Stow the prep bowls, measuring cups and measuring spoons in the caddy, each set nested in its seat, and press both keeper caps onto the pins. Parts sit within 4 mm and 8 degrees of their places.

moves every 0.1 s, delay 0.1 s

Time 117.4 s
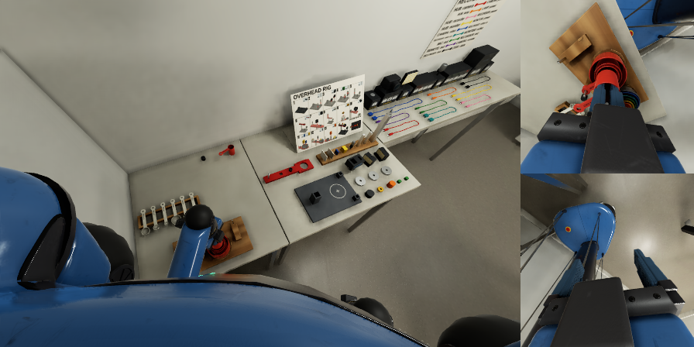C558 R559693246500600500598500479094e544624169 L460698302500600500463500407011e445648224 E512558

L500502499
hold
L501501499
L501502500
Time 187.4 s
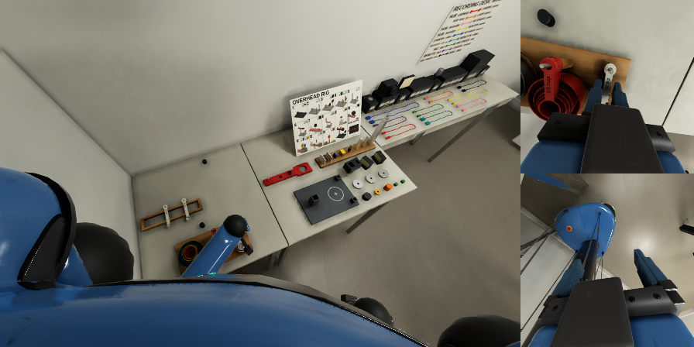C558 R559693247500600500598500479094e544624169 L476721318490597523592500540026e439652238 E512558

hold
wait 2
L500494500
L499487501500500500509
L495477502
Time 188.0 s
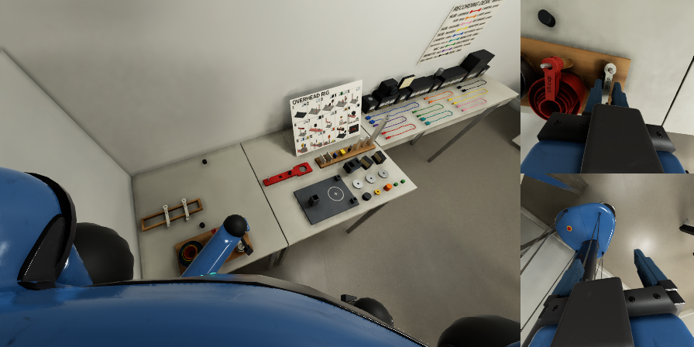C558 R559693247500600500598500479094e544624169 L476719318490597523592500540021e438652238 E512558

L489470504
L476471509
L463477514
L455485517
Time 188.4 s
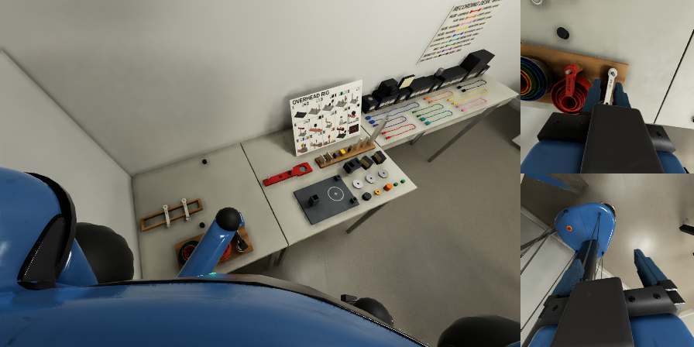C558 R559693247500600500598500479094e544624169 L470708320490597523592500540030e440651235 E512558

L452491518
L450494519501501501500
L450498519
L451502518
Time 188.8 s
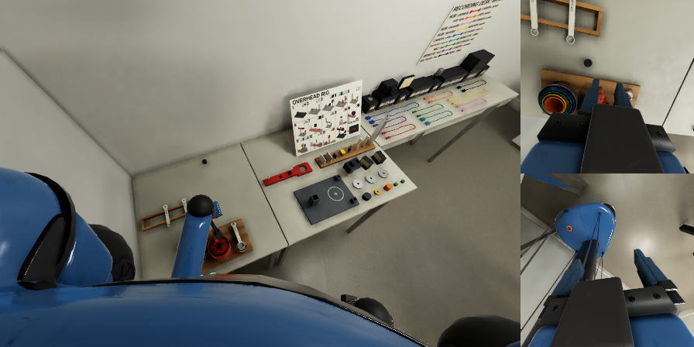C558 R559693247500600500598500479094e544624169 L449703328491597524592499539030e450652234 E512558

L453504518
L454510518
L457516517
L468521512
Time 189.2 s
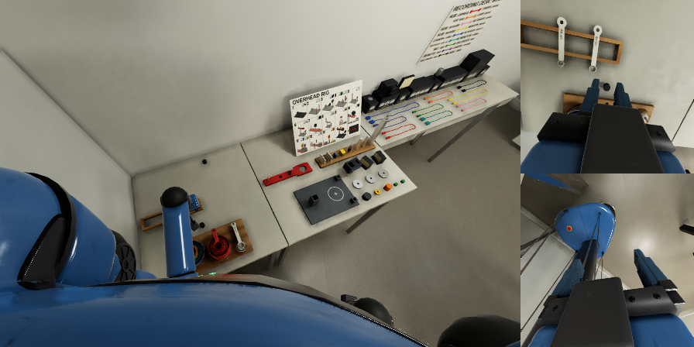C558 R559693247500600500598500479094e544624169 L428705335491597524592499539030e455654244 E512558

L480523508
L490519504
L498512502500500500500
L501506500
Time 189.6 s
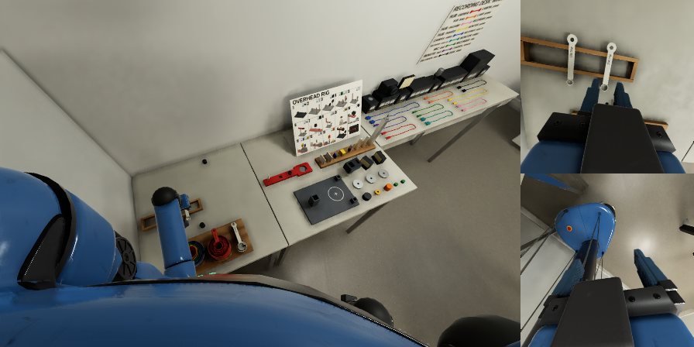C558 R559693246500600500598500479094e544624169 L418714339490597524592499539030e454654251 E512558

hold
hold
hold
hold
L498503504
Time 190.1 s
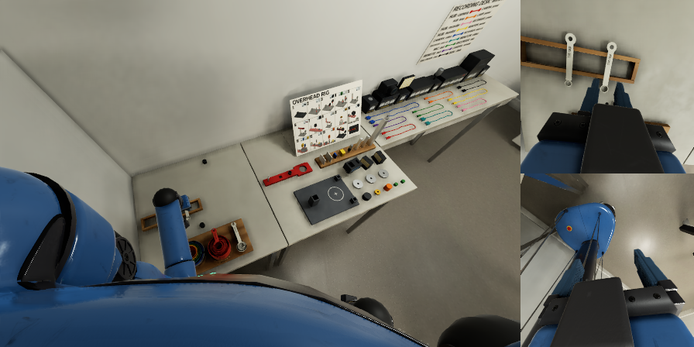C558 R559693247500600500598500479094e544624169 L418716339491597524592499539030e454654251 E512558

L497507509
L494513516
L491519521
L492520516
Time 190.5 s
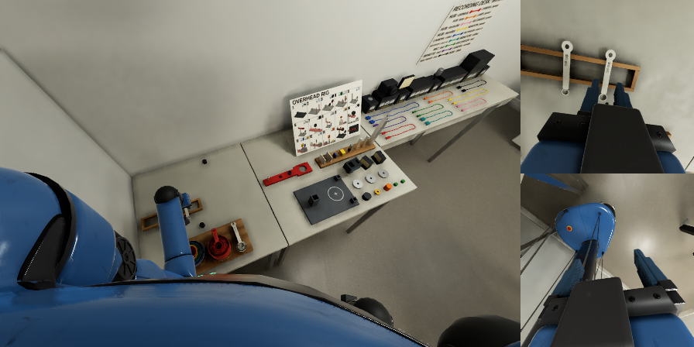C558 R559693247500600500598500479094e544624169 L416720345491597524592499539030e452655256 E512558

L495518508
L498513503
L499507501
hold
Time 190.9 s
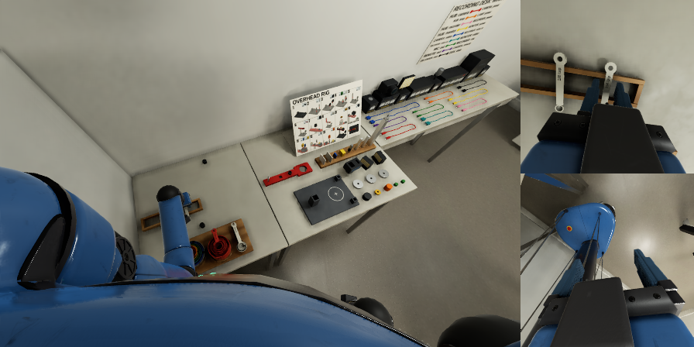C558 R559693246500600500598500479094e544624169 L414728348491597524592499539030e450655261 E512558

hold
L501500500500500500492
hold
hold
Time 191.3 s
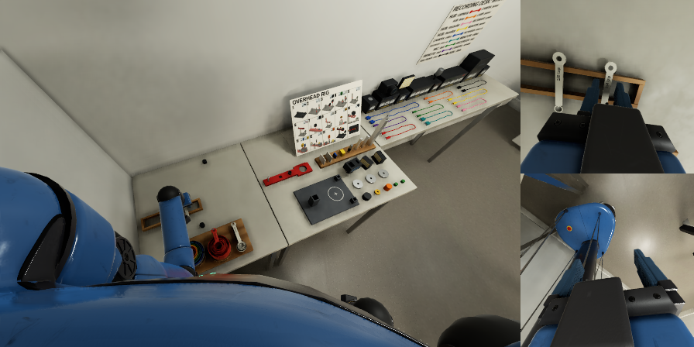C558 R559693247500600500598500479094e544624169 L414728348491597524592499539030e450655262 E512558

L500500499
hold
L500500500500500500492
hold
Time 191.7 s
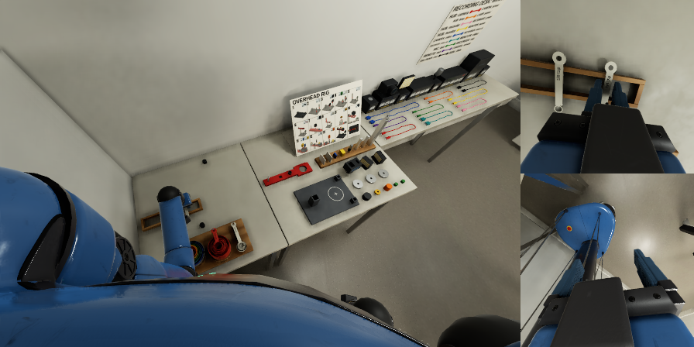C558 R559693247500600500598500479094e544624169 L414728348491597524592499539015e450655262 E512558

L500500500500500500494
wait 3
L500499500500500500495
hold
hold
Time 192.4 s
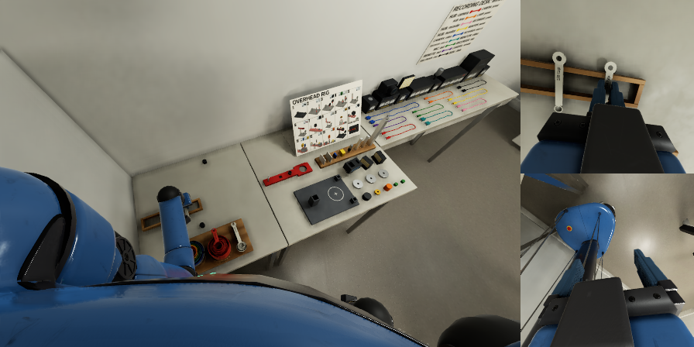C558 R559693247500600500598500479094e544624169 L414728348491597524592499539012e450655262 E512558

hold
L500496500
L500490500
L500481500
L500472499
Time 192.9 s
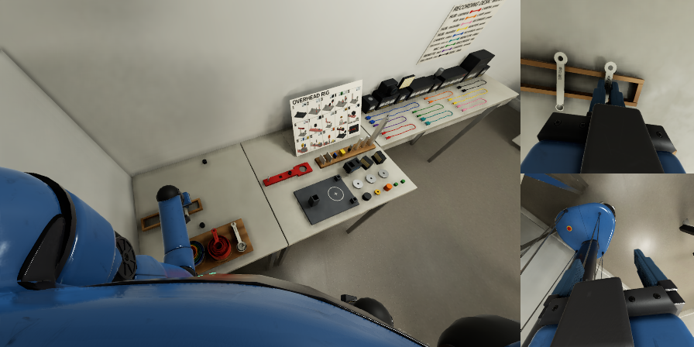C558 R559693247500600500598500479094e544624169 L414726348491597524592499539012e450655261 E512558

L503463499
L508457499
L516458494
L525463487
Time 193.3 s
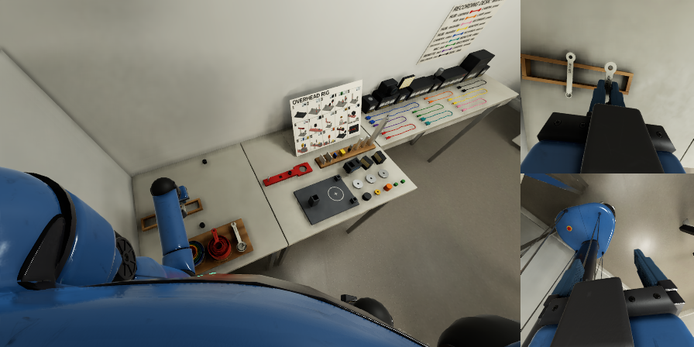C558 R559693247500600500598500479094e544624169 L416710348490597524592499539012e451655259 E512558

L536476480
L544488476
L548495474500500500500
L548499474
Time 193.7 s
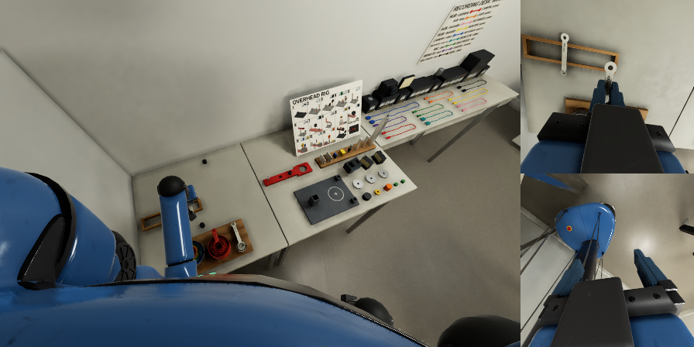C558 R559693247500600500598500479094e544624169 L431699340490597524592500539012e454654248 E512558

L547500475
L547501476
L547502475
L547503474
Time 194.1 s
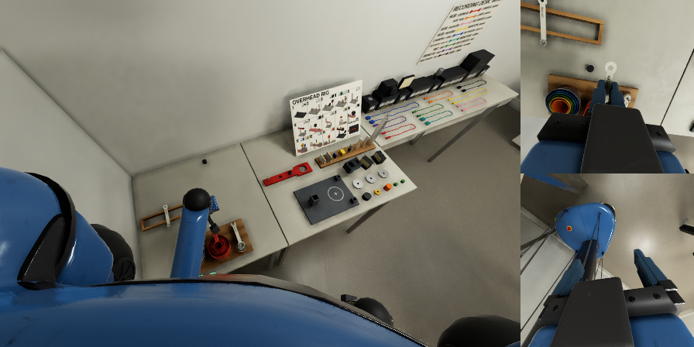C558 R559693247500600500598500479094e544624169 L452698329489596524592500539012e449652236 E512558

L545509477
L541517480
L529524486
L517528492
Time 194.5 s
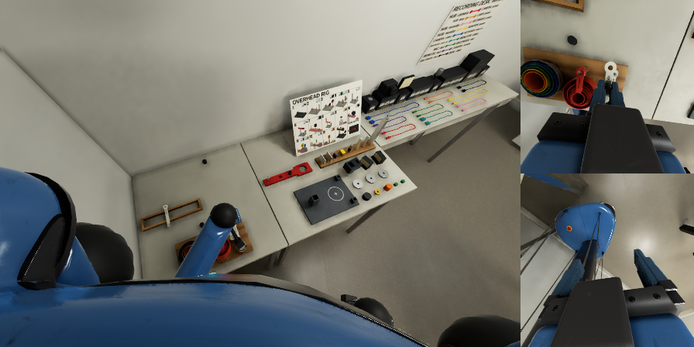C558 R559693247500600500598500479094e544624169 L471702319489596524592500539012e439651235 E512558

L507524497
L502515500
L500507501
L500502500
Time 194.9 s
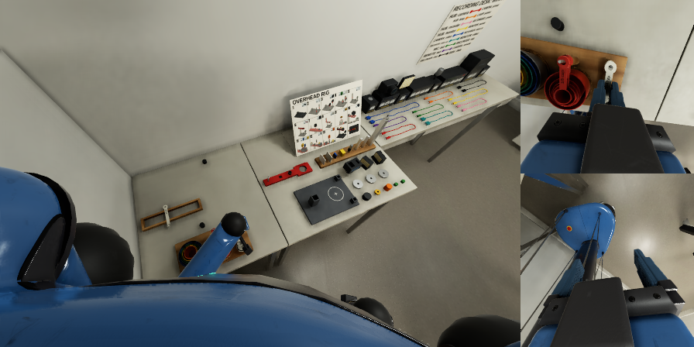C558 R559693247500600500598500479094e544624169 L476712317490597524592500539012e437651236 E512558

hold
hold
hold
L501505500500499500500
L501509500
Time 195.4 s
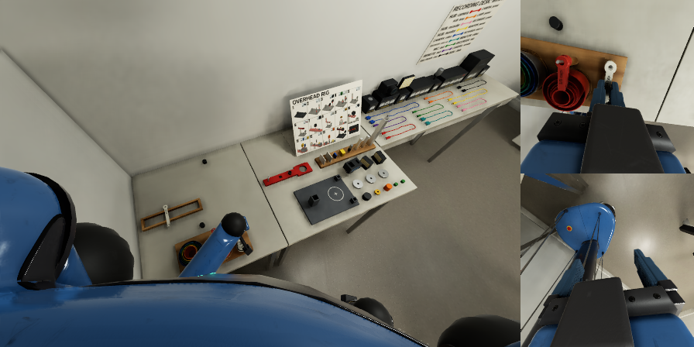C558 R559693247500600500598500479094e544624169 L476712317490597524592500539012e437651237 E512558

L500510501
L499509501
hold
L500501500
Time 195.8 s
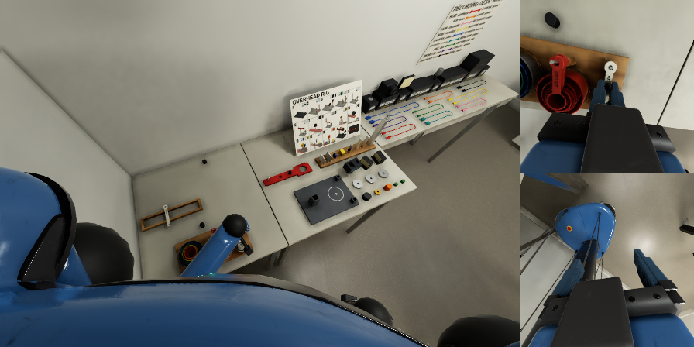C558 R559693247500600500598500479094e544624169 L476716317490597524592500540012e437651237 E512558

hold
hold
hold
L500503500
L500506500
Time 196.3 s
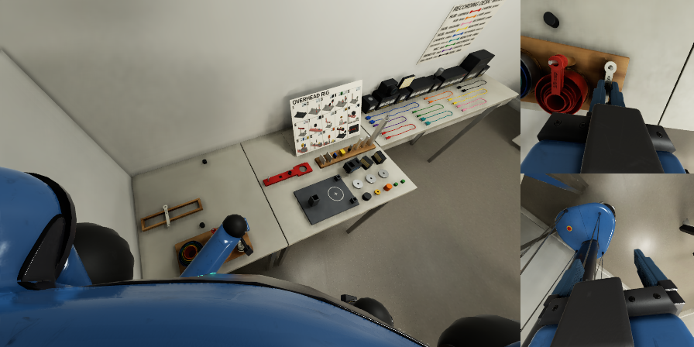C558 R559693247500600500598500479094e544624169 L476717317490597524592500540012e437651237 E512558

L500506500
L500505500500500500514
L500503500500500500509
hold
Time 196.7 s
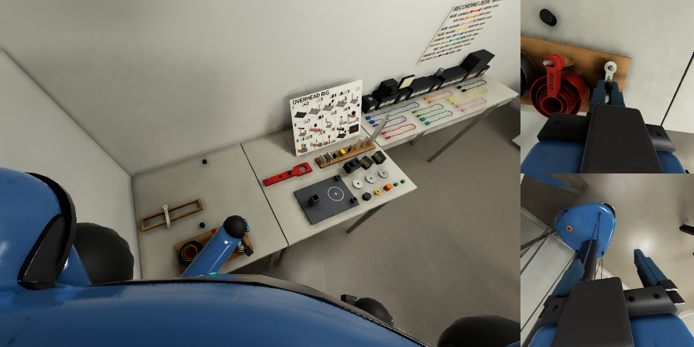C558 R559693247500600500598500479094e544624169 L476719317490597524592500540014e438651237 E512558

hold
hold
hold
hold
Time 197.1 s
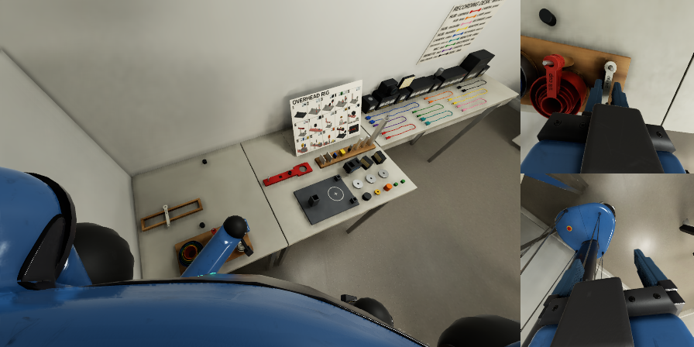C558 R559693247500600500598500479094e544624169 L476720317490597524592500540021e438651237 E512558

hold
L500494500
L498488502500500500509
L491482509
L482479516
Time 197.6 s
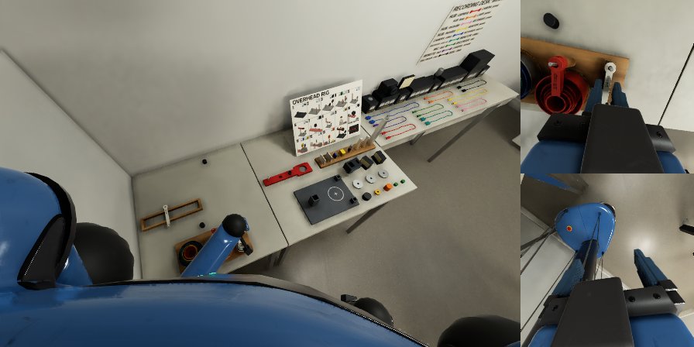C558 R559693247500600500598500479094e544624169 L475716318490597524592500540021e438651237 E512558

L471483523
L461489527
L456493526
L454496523
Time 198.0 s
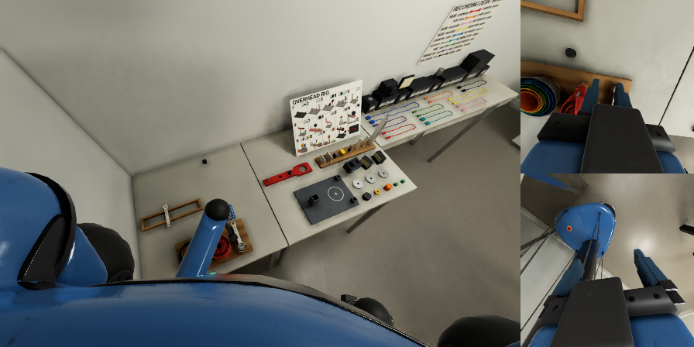C558 R559693247500600500598500479094e544624169 L461709328491597524592499540030e445652237 E512558

L452499518
L450500515
L448501510
L447502506500501501500
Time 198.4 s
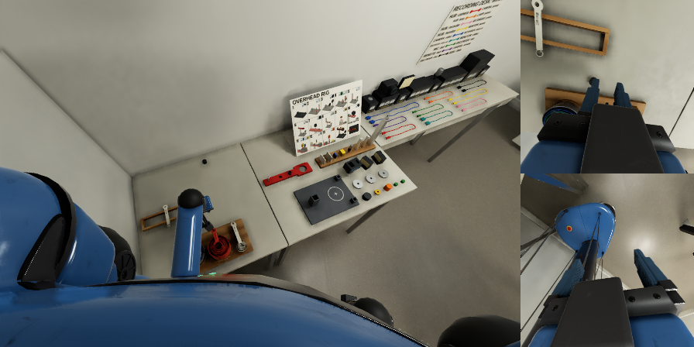C558 R559693247500600500598500479094e544624169 L439709335491597524592499539030e453653241 E512558

L448504501
L448504498
L448506494
L450507491
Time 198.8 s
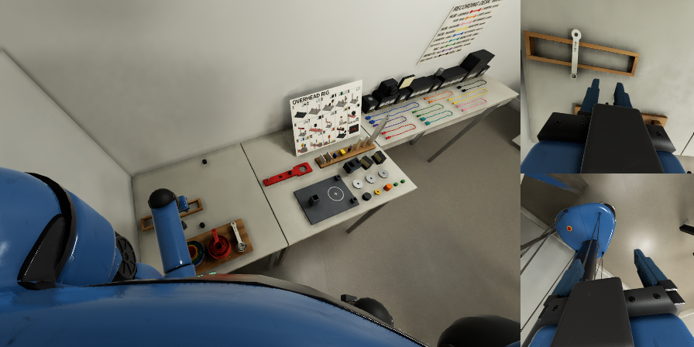C558 R559693247500600500598500479094e544624169 L416710335491597524592499538030e456654248 E512558

L457509489
L466511490
L479511495
L492510498
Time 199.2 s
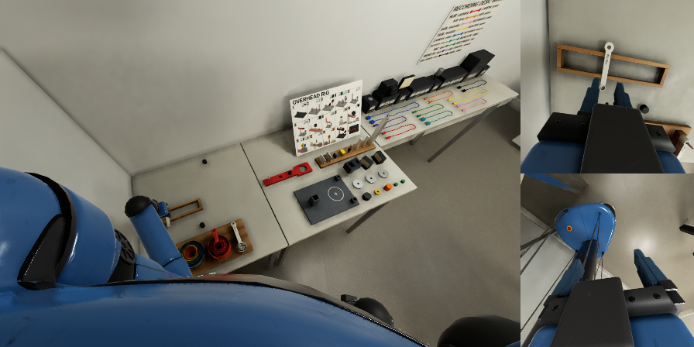C558 R559693247500600500598500479094e544624169 L399715331491597524592499539030e455655254 E512558

L498505499
L500501500
hold
L500500500
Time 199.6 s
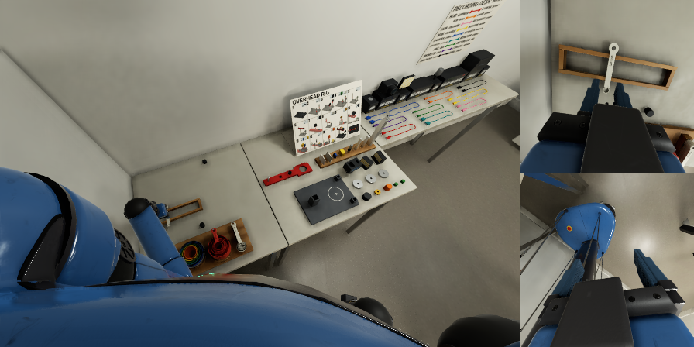C558 R559693247500600500598500479094e544624169 L397717331490597524592500539030e454655255 E512558

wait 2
L498502505
L497505510
L496512516
L495518519
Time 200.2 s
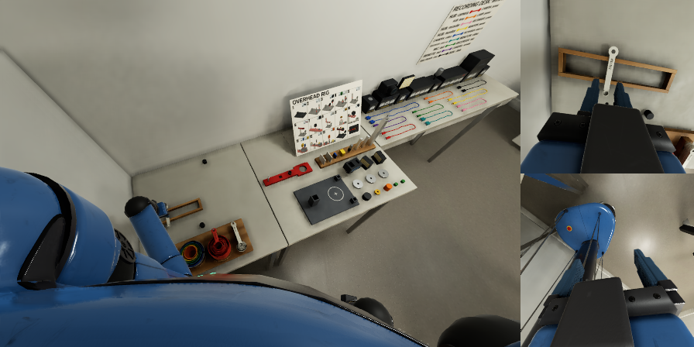C558 R559693247500600500598500479094e544624169 L397718333490597524592500539030e452655257 E512558

L495520515
L498519508
L500514503
L500507501
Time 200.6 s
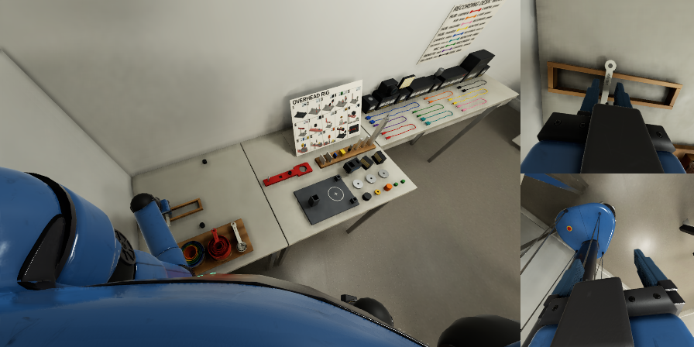C558 R559693246500600500598500479094e544624168 L395727339490597523592500539030e448655262 E512558

L500503500
hold
hold
L500500500500500500492
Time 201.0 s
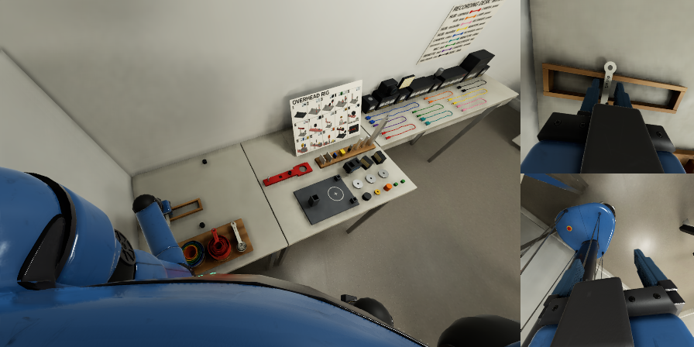C558 R559693247500600500598500479094e544624169 L395729340490597524592500539030e447655263 E512558

hold
hold
hold
L500499499500500500492
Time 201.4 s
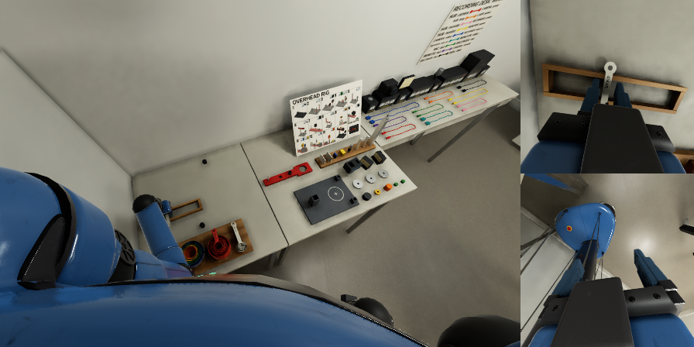C558 R559693247500600500598500479094e544624169 L395729340490597524592500539023e448654263 E512558

hold
L500500500500500500494
hold
L500500500500500500495
